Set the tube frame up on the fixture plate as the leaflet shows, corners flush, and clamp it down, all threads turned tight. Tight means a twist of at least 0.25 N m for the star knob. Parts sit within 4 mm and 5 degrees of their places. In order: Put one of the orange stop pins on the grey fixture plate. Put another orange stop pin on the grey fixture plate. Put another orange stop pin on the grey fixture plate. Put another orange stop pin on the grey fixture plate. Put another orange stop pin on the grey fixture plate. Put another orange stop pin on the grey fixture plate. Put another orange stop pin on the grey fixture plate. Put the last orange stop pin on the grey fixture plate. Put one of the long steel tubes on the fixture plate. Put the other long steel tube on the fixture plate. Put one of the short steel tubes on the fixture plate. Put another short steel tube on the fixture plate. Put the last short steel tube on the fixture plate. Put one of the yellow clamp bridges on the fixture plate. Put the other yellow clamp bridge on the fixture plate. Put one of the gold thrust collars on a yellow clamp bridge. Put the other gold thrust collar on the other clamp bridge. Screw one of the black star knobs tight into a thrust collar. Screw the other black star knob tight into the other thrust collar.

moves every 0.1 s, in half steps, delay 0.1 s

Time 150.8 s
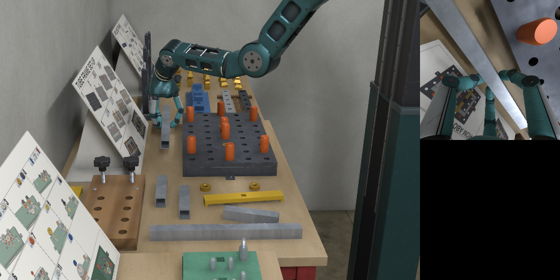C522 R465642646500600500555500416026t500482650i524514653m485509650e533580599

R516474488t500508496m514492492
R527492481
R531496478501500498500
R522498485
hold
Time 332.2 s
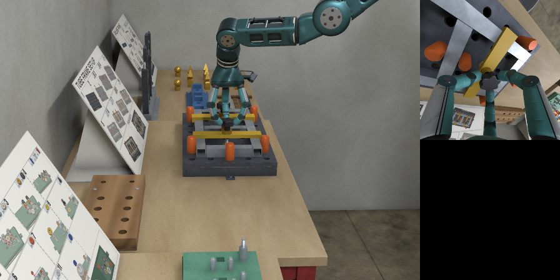C522 R513628611499596471498471404036t500473652i522513651m477513652e576552595

R503498499500614500500m509494496
R504498497501614498500
R504498497498614499500t500508497i490494496m511493496
R501498498498614499500t500510496i488493495m512492494
R501500498500614500500t500511496i487492494m514491494
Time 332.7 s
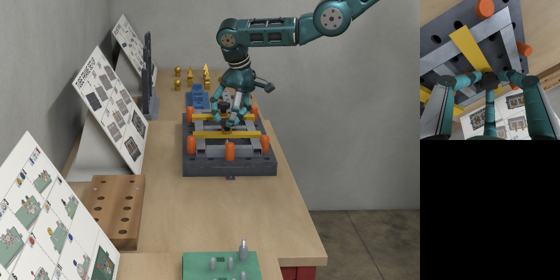C522 R514628610475596485417471452035t500474652i522513651m477513652e576552595

R501498498500612500500i486492494
R499498497499614502500m513492494
R498500499499614502500
R498498499499614502500
R498498499497614501500
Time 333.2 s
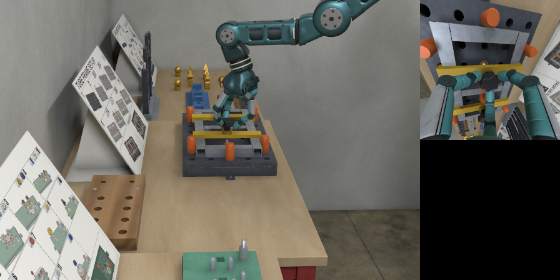C522 R513628610474596514415471544035t500474652i522513651m478513652e576552594

R497500501497614501500
R497500501500614500500
R496498503502616501500
R496500503501616503500
R498500503499616502500
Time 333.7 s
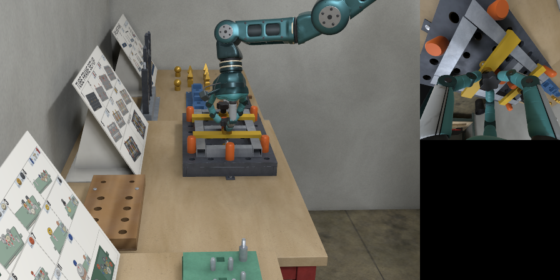C522 R513628610499596530493470595035t500474652i522513652m478513652e575551595

R497498505499616502500
R498500503501608503500
R501500503501570503500
hold
R502500501502506501500i487491494m513492494
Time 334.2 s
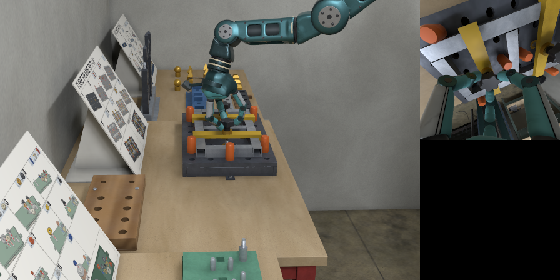C522 R513628610522596519570471565035t500474652i522513652m478513652e575551595

Ri487491494m513492494
Ri487491494m513492494
R502500501500506500500t500514495i484489492m516490492
R501500503500530500500t500517493i480487489m520488489
R501500503502554501500t500517492i479486488m520487488
